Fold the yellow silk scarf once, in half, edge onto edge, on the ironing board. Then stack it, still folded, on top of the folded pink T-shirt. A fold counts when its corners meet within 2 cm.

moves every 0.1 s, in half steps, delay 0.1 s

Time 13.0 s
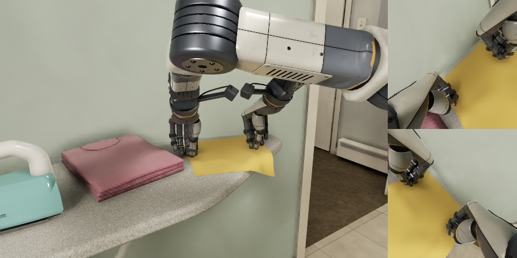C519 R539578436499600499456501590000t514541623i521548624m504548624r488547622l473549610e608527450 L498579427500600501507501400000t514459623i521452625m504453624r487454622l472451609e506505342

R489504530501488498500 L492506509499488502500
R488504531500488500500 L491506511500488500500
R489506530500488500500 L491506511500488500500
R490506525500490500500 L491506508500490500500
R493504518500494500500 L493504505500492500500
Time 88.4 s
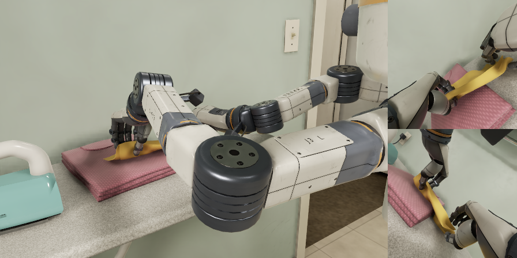C519 R498571429457579544432440542023t515528624i521566625m504565625r487566621l472568610e593540434 L465570411479596516542524413000t516459623i521445625m505444625r487449622l473447609e510543322

R530498527t500497500i500504500m500504500r500504500l500504500 L482502490
R539498532 L477502487
R544496531498498499500t500497500m500503500r500502500l500502500 L477500484499500502500
R550492530495494496500 L474500484
R556486533492490494500t500498500i500502500m500502500r500502500l500502500 L473498483500502500500
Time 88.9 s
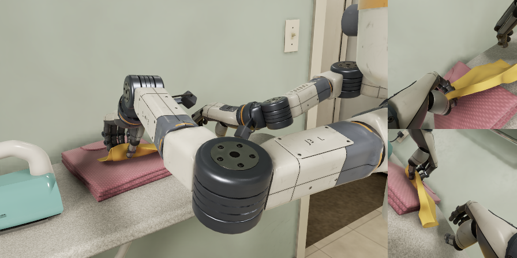C519 R506571435457579544432440542030t515525624i521570625m504570625r487570622l472572610e600538442 L461570408479596516542524413000t516459623i521445625m505444625r487449622l473447609e510543321

R560482531492488491500e565488556 L471498482500504500500
R563480531492488491500t500498500i500502500m500502500r500502500l500502500e568488550 L470500480500504500500
R564482532492490491500 L470500483
R563484531492490491500t500498500i500502500m500502500r500502500l500502500 L471500484499504502500
R563486528492490491500 L474498484
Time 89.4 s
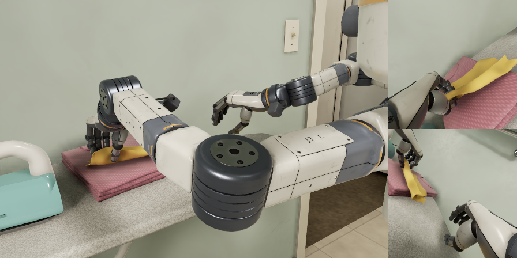C519 R522566443458584534424447538035t515522624i521572625m504572625r487573622l472574610e618534456 L453570403480597517540524411000t516459623i521445625m505444625r487449622l473447609e510542322

R563486528491490492500t500498500m500502500r500502500l500502500 L476500485500502500500
R563486531492490494500 L476500485500504500500
R560488528494490492500 L477500487
R536492516 L486500491
L495500496
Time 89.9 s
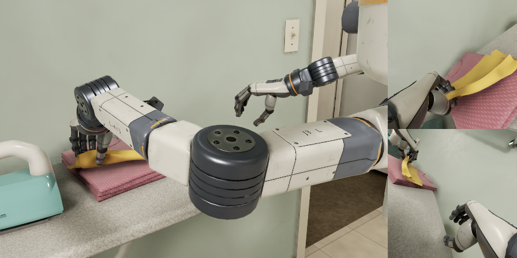C519 R540563451461589524417455534039t514520624i521573625m504575625r487575622l472577610e639530463 L447570399480597517537523410000t516459623i521445625m505444625r487449622l473447609e509540323

hold
hold
L499498502t501488496
L497498503t501493497i499504498m500501499r500497500l500497500
R500500500 L499500504t500503500i500497500m500497500r500492500l500492500
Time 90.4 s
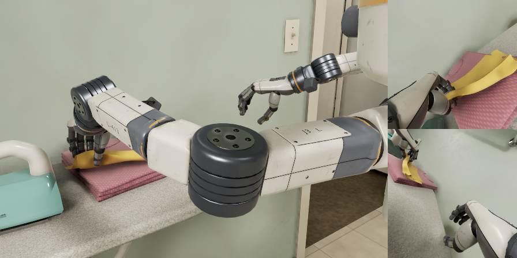C519 R541562451462589523417456533039t514520624i521573625m504575625r487575622l472577610e641530464 L446570399480596517537523410000t516459623i521445625m505444625r487449622l473447609e509539323

L499500504t499510502i500493501m499494501r501493499l500488500
L499500504t499514502i500490501m499491501r500490500l500492500
L497498503501502498500t500511502m500493501r500492500l500493500
L501498498501504496500t500509500i500492500m500492500r500491500l500492500
L505496494500508490500t500504500i500496500m500497500r500494500l500494500
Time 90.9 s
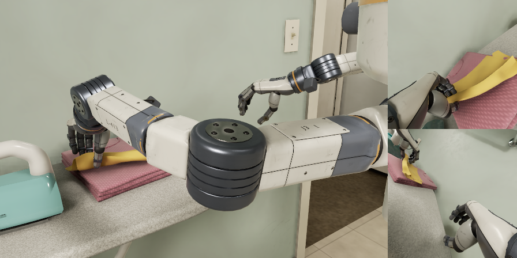C519 R541562451462589523417456533039t514520624i521573625m504575625r487575622l472577610e641530464 L446570400480597517536524410020t515471624i521436626m504435626r488437622l473436610e509538324

L505492494502510488500t500507500i500493500m500493500r500491500l500491500
L505490497500510490500t500504500i500496500m500496500r500495500l500495500
L506490499499510492500t500507500i500493500m500492500r500492500l500492500
L504488501501510493500t500505500r500495500
L503492503501506496500
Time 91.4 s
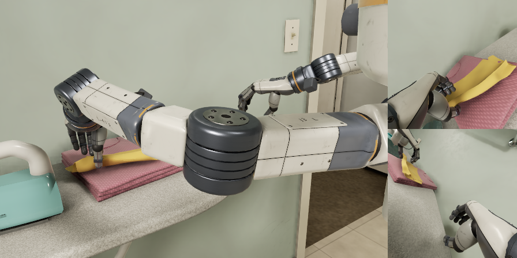C519 R541562451462589523417456533039t514520624i521573625m504575625r487575622l472577610e641530464 L447568399490598519531521407036t515479624i521427626m504427626r488427621l472425610e508535327

hold
L500500500
hold
hold
L494500495499486502500t500499500i500501500m500502500r500501500l500501500
L489502488497472500500t500498500m500501500r500505500l500504500
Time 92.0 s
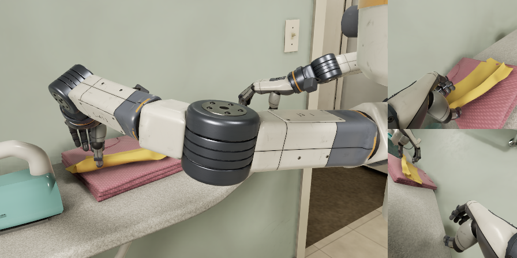C519 R541562451462589523417456534039t514520624i521573625m504575625r487575622l472577610e641530464 L448567399492598519530520407043t515482624i521424626m504423626r488423621l472421610e508533328

L486504486497468500500t501493499i500503499m500502499r500507500l500507500
L484506487497466503500t500496500i500504500m500504500r500504500l500503500
L488508490497466503500t500496500i500503500m500502500r500504500l500504500
L489508491497470503500t500498500i500503500m500504500r500502500
L491506495499482502500i500501500m500501500r500504500l500504500
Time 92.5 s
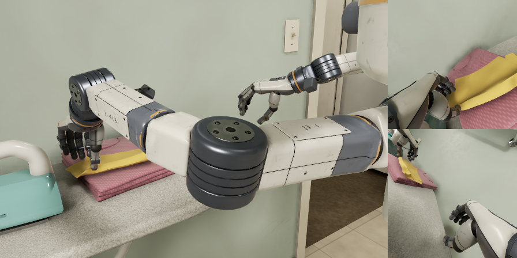C519 R541562451462589523417456533039t514520624i521573625m504575625r487575622l472577610e641530464 L444568396486598513556519419034t515477624i521428625m504427626r488430621l472427610e509538324

L496504499t500494499i500504499m500503499r500503500l500504500
Lt500499500i500501500m500501500r500503500
Lt500494499i500503499m500502499
Lt500501500i500499500m500500501
Lt500496500i500502500m500501500r500501500l500501500
Lt499501501i500502501m500504500r500499500l500500499
Lr500499500
